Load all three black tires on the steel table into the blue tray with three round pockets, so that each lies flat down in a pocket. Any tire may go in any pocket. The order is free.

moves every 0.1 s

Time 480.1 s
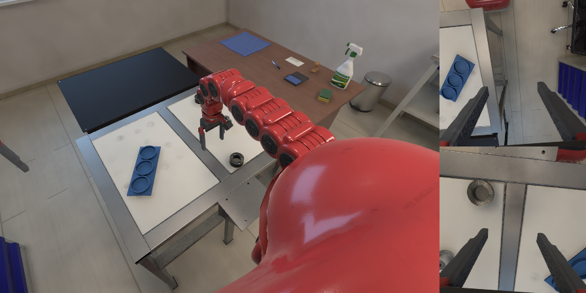C550 R490663392500600500422500438080e517580352 L366610319500600500422500438080e388548276

R500499499 L501499498
R499499500 L501500502501497501500
R498499502501500501500 L501501506502492502500
R494498507503500502500 L503503515505483503500
R491498512505500504500 L504506523508474504500
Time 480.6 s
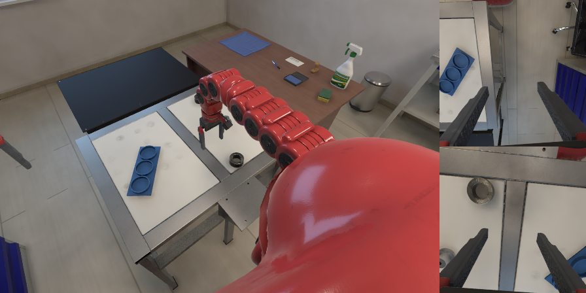C550 R490663393499600500422500438080e517580352 L366611321498600502426500432080e389549276

R486497519507500505500 L507509531512466504500
R482496524509500507500 L508512535514462503500
R478495530511500508500 L510514538516460502500
R474493534512500510500 L511515539517460500500
R471490538514500511500 L512516538518459499500
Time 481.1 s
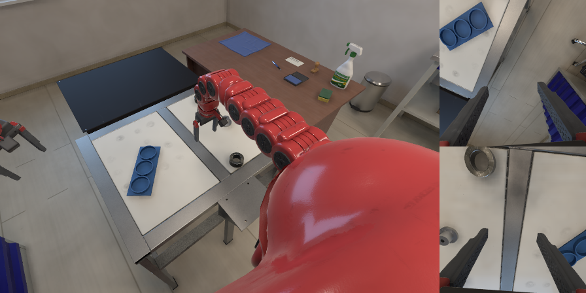C550 R482662403490599512422500438080e515581354 L369616335490598516468512406080e393556278

R469487540515500512500 L514517539519460497500
R469483543516500513500 L516518537520460495500
R467479545517500513500 L517517538521461493500
R467475547518500514500 L519518537522462491500e518531503
R466472547519500514500 L520518538522463489500e519531505
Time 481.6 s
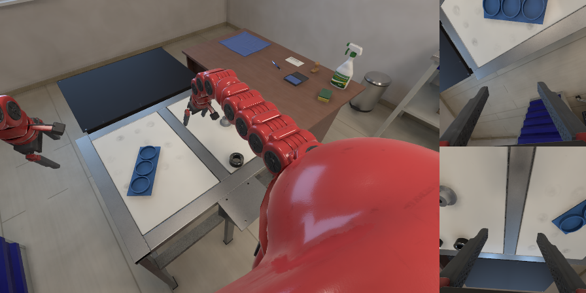C550 R468656422473590533422499437080e513585357 L375624352483592535527538412080e400569280

R468470545519500514500 L521519536523464487500e519533503
R469468543519501514500 L523520536523464485500e521536504
R471464541518501514500 L524520535523465483500
R473462539518501514500 L526521535524466481500
R475461535517500513500 L527521533524468479500e531549506
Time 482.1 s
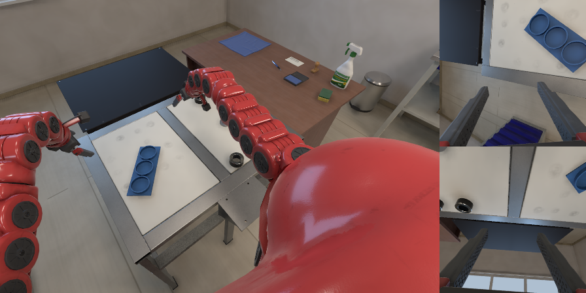C550 R456643439458574552422499438080e509588359 L384632367481583552572548450080e409581282

R478462531516500512500 L528522531524469478500
R480465526514500511500 L530522530523470476500e546557511
R483466523513500510500 L531524529523471474500e550561515
R486469520512500509500 L532528526522472472500e550563515
R488473516510500508500 L532531524521473471500e542557509
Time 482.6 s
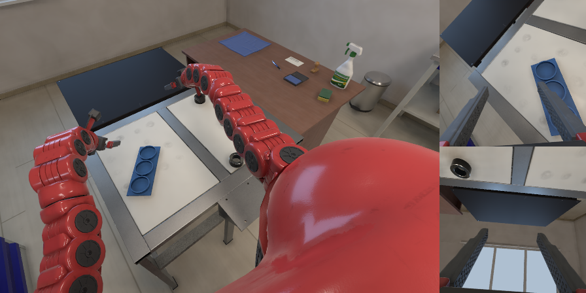C550 R449631449449559563422499437080e507589361 L395640378484572568595529492080e425603287

R491478512508501506500 L529528520519476474500
R493483507506501504500 L523521516516481479500
R496489503504501503500 L517515509511488486500
R499493501 L509507505506494492500
hold
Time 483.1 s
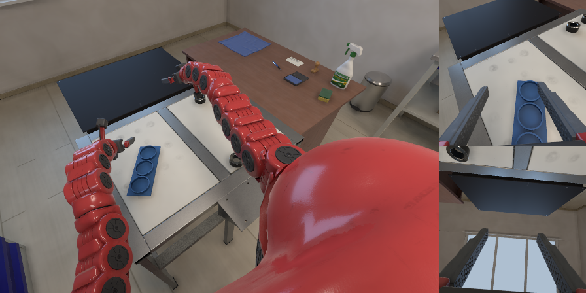C550 R447625453446551567422499438080e506590361 L403649385485562577598501519080e435616287

R500497498501500500500
hold
L500499498
R500498498
hold
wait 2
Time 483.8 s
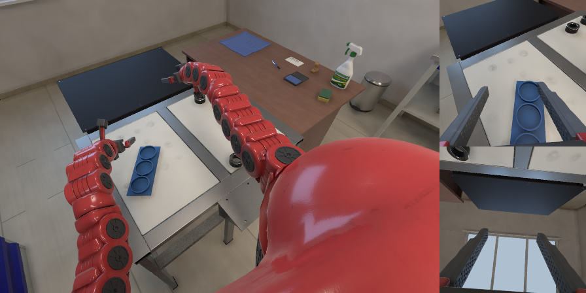C550 R447625453446550568422500438080e506590361 L404649385485562577598500519080e435616287

hold
R500497497 L500498498
R500496495 L500497497
hold
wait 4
R500501498e499501502 L500502498e498503500
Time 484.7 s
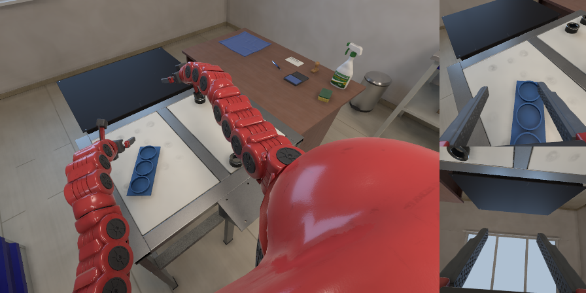C550 R447625452446550568422500438080e506591361 L404649384485562577598500519080e435616287

R500507498e499507502 L500508498e498509501
R500516498e499515502 L500516499e498517500
R499524498e499522502 L500524499e498523500
R499530498e499527501 L500529499e497527500
R500530498e499529501 L500531499e498529499
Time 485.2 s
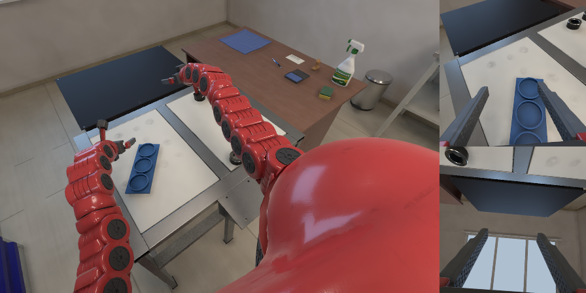C550 R447626453446550568422500438080e506591361 L404650384485562577598500519080e435617287

R500527497e499527501 L500527499e498528500
R501523498e499524501 L500524499e498526500
R500521498e499522502 L500522498e498523500
R500521498e499521502 L500522498e498523500
R500522498e499522502 L499522498e497523500
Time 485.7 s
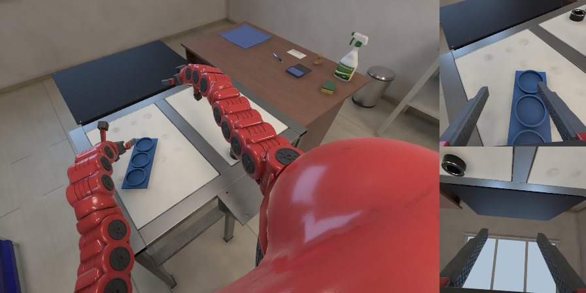C550 R447627453446550568422500438080e506592361 L404651384485562577598500519080e435617287

R500523498e499523502 L500523499e497524500
R500525498e499525502 L500525499e497526500
R500527498e499527501 L500527499e498528500
R500525498e499526501 L500525499e498527500
R500526497e499526501 L500525499e498527500
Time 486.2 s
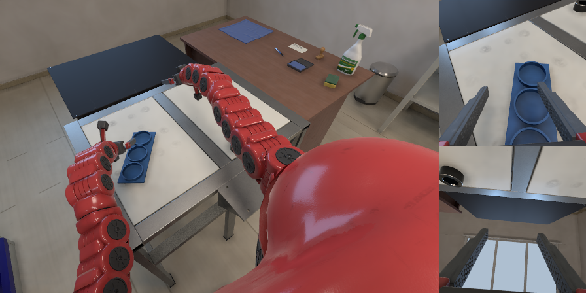C550 R447626453446550568422500438080e506593361 L404651384485562577598500519080e435618287

R500523497e499525501 L500524499e498525500
R500521498e499522501 L500522498e498523500
R500515498e499519502 L500516498e498520501
Le497512501
R500502498
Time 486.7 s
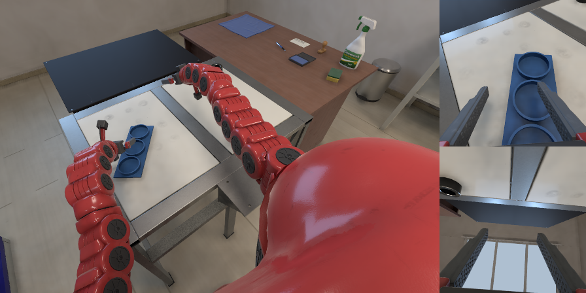C550 R447625453446550568422500438080e506591361 L404650384485562577598500519080e435616287

L500499499
hold
hold
L500507499500500500460
L500514500500500500460
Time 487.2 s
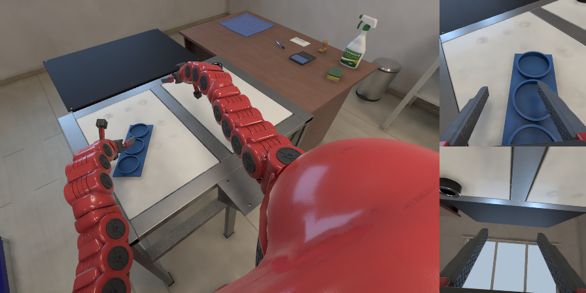C550 R447624453446550568422500438080e506591361 L404650385485562577598500519080e435616287

L500521500500500500460
L499523500501500500460
L500519499501500500460
L499514498501500500470
hold
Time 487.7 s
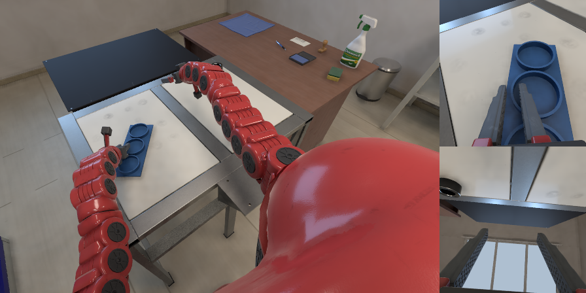C550 R447624453446550568422500438080e506591361 L404658385485562577598500519019e434620286

hold
L500500499
hold
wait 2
L500499499500500500481
hold
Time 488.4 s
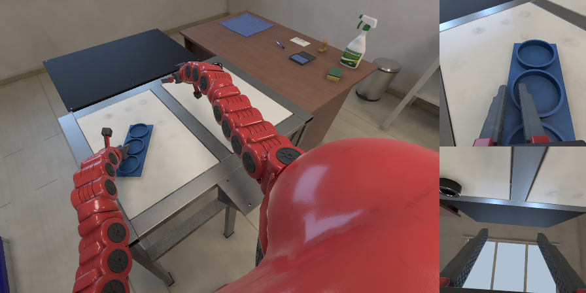C550 R447624453446550568422500438080e506591361 L404658385485561577598500519019e434620286

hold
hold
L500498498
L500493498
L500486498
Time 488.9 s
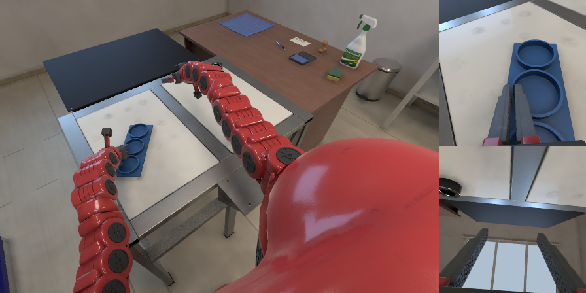C550 R447625453446550568422500438080e506591361 L404658385485562577598500519006e434620286

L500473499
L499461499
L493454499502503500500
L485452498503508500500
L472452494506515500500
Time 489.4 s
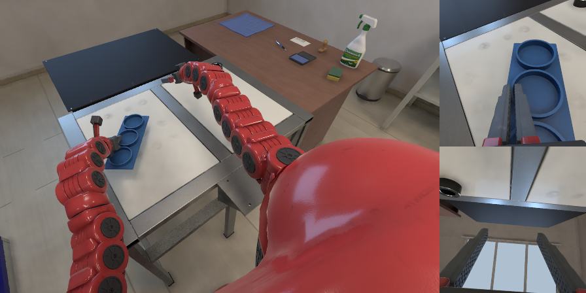C550 R447624453446550568422500438080e506591361 L401643385488560579599500515001e432614287

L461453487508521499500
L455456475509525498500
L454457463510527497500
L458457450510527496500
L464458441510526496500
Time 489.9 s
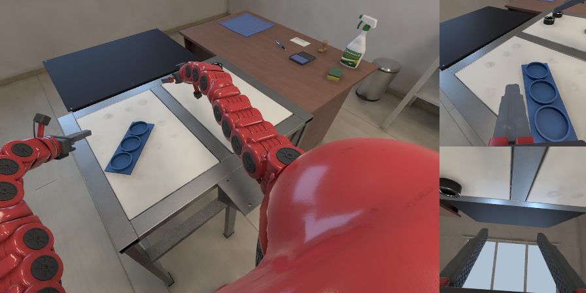C550 R447624453446550568422500438080e506591361 L385627374516551585598498483000e403605276

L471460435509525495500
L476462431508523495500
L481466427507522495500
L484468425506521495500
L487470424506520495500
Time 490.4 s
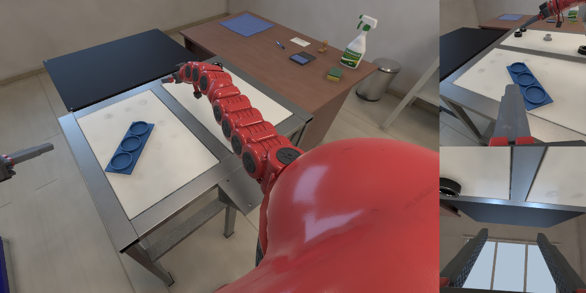C550 R447624453446550568422500438080e506591361 L375613347542540581589496456000e380601257

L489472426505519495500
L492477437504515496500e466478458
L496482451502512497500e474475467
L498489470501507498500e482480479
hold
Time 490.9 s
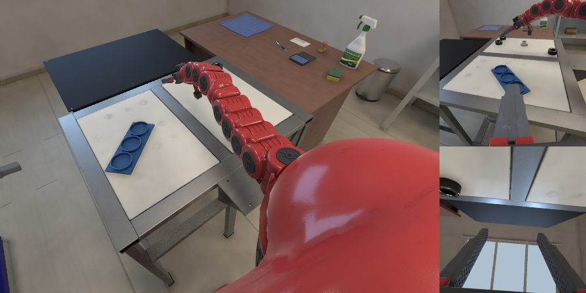C550 R447625453446550568422500438080e506591361 L372606326557535575581495441000e368594242

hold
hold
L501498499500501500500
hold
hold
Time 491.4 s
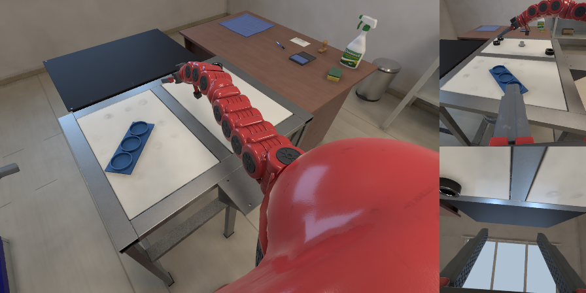C550 R447624453446550568422500438080e506591361 L373606325558534574580495440000e367593240

L501499499
L501500504500499501538
L502501514499497501500e504490506
L504505531498494502500e507485515
L506510550497489503500e513482524
L508517565496485504500
